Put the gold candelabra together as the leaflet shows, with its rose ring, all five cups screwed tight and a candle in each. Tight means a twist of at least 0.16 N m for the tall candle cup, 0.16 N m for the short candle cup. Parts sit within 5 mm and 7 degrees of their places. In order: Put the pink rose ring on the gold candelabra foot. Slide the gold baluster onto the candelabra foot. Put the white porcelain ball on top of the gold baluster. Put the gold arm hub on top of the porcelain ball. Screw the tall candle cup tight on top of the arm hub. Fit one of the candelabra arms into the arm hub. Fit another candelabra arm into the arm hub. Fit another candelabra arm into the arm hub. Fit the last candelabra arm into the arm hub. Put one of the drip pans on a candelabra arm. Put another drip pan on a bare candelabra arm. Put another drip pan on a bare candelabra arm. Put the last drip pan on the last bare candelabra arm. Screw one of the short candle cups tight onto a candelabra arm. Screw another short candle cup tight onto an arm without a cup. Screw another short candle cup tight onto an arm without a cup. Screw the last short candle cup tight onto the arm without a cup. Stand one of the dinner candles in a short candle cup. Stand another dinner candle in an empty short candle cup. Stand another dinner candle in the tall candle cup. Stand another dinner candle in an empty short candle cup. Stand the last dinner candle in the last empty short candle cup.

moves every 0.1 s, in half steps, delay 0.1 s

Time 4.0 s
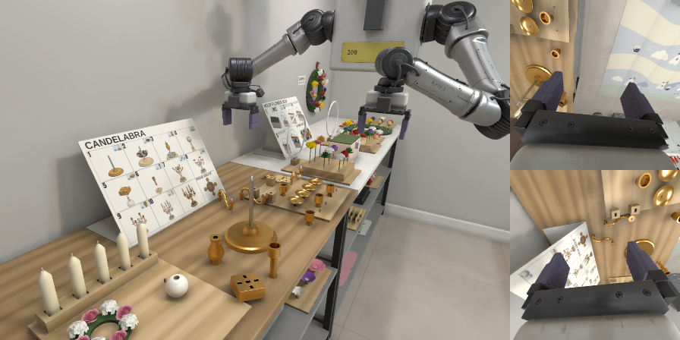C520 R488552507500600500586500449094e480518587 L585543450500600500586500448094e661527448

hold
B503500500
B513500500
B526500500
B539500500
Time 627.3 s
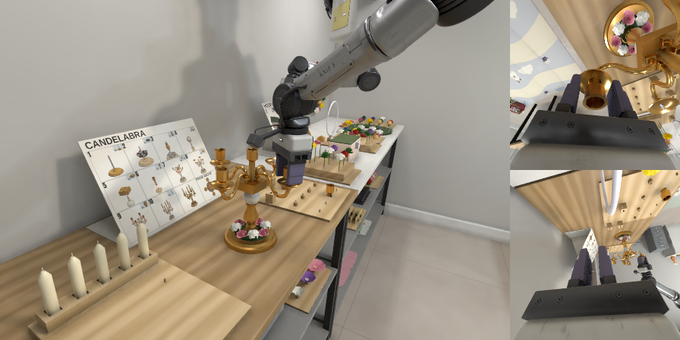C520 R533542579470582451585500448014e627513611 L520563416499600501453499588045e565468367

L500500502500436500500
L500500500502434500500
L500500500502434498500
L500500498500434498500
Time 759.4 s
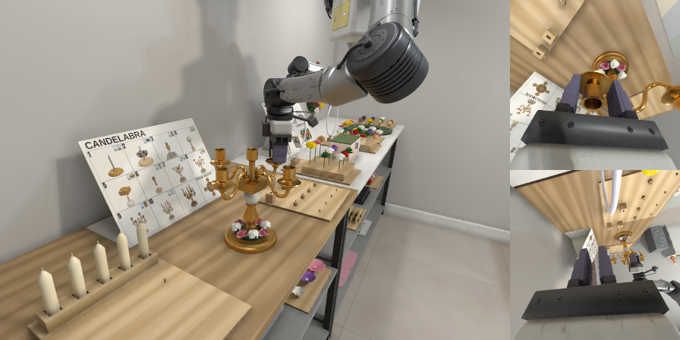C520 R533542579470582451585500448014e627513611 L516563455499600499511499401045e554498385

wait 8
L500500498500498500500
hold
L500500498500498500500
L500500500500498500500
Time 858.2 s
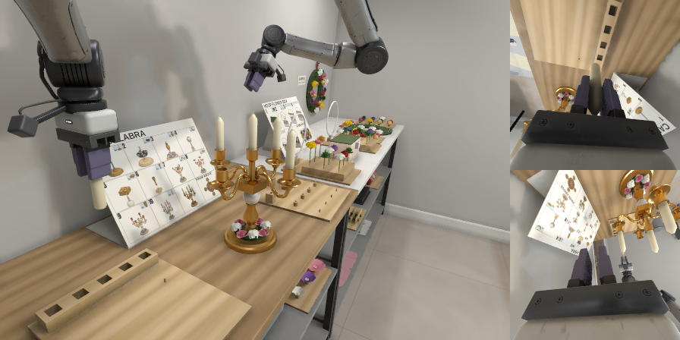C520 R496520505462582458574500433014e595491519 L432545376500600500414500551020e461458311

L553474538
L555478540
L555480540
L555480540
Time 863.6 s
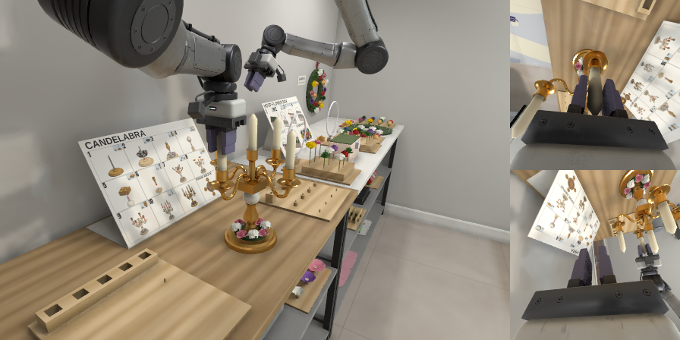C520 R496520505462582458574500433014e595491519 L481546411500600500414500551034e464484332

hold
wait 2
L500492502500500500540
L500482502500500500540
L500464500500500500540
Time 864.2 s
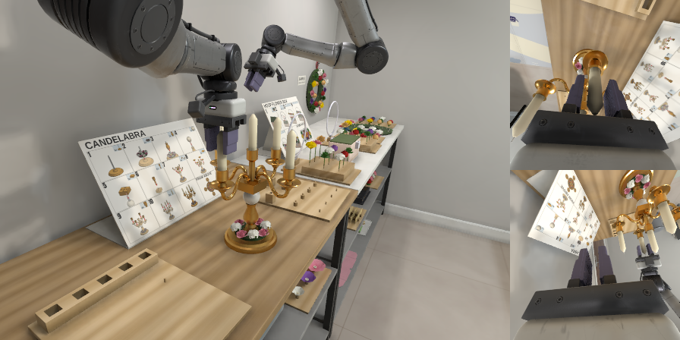C520 R496520505462582458574500433014e595491519 L481544411500600500414500551037e464483332

L497450495500500500540
L487446478500500500540
L474454460500500500539
L464470442
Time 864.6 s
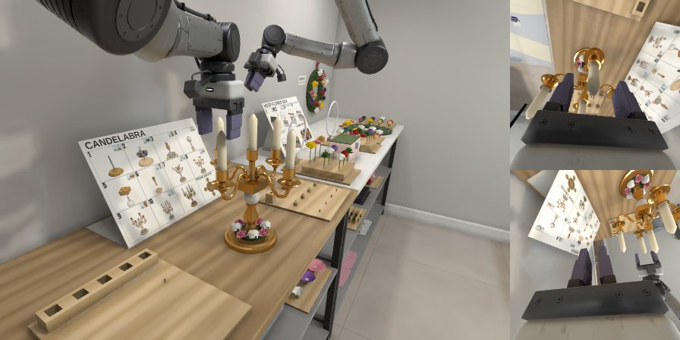C520 R496520505462582458574500433014e595491519 L479534407500600500414500551073e462478327

L457486435
L455496433
L453500433
L451502434500502500500
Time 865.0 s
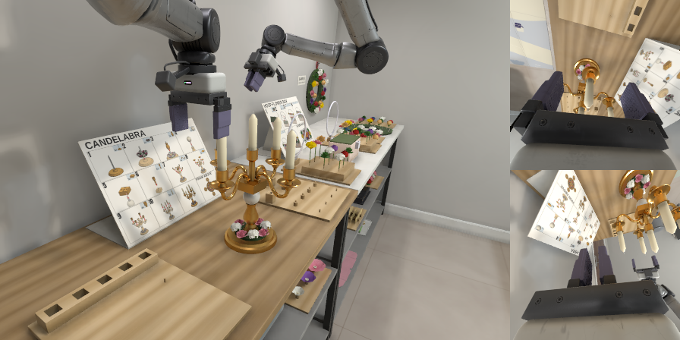C520 R496520505462582458574500433014e595491519 L470532394500600500414500551094e464466314

L451506434
L451506432
L451504432
L456504439
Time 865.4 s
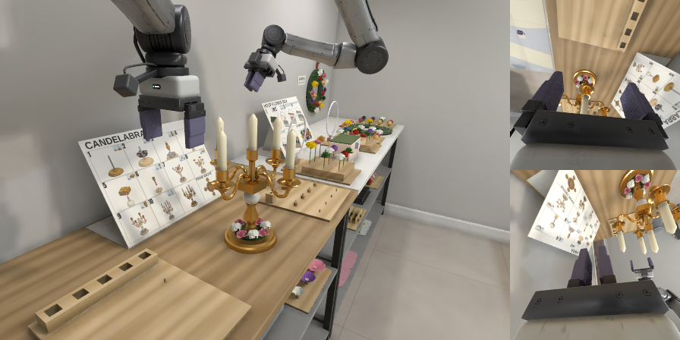C520 R496520505462582458574500433014e595491519 L460533380500600500415500552094e469455305

L463504448
L473502466
L481500477
hold
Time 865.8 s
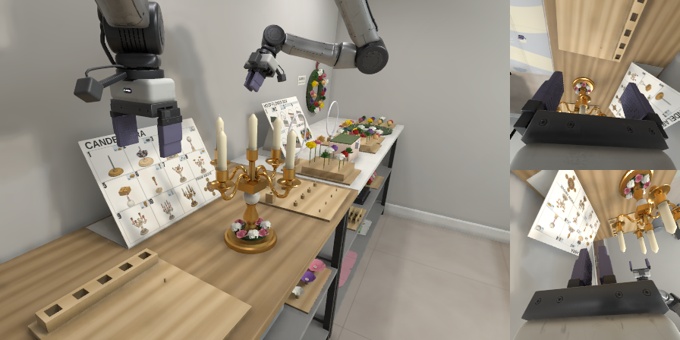C520 R496520505462582458574500433014e595491519 L454534372500600500415500552094e471450301

L499500496
hold
hold
hold
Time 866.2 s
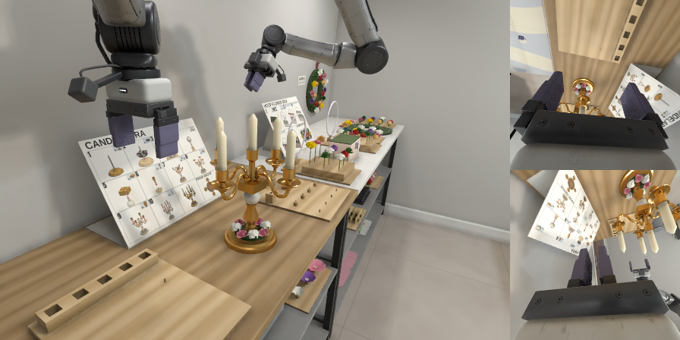C520 R496520505462582458574500433014e595491519 L454533371500600500415500552094e471450301

hold
hold
hold
hold
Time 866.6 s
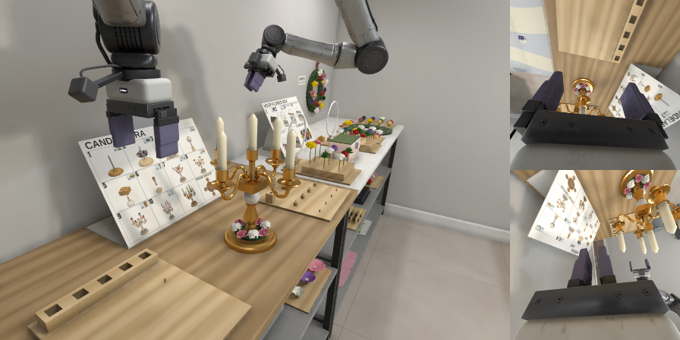C520 R496520505462582458574500433014e595491519 L454534371500600500415500552094e471450301

done
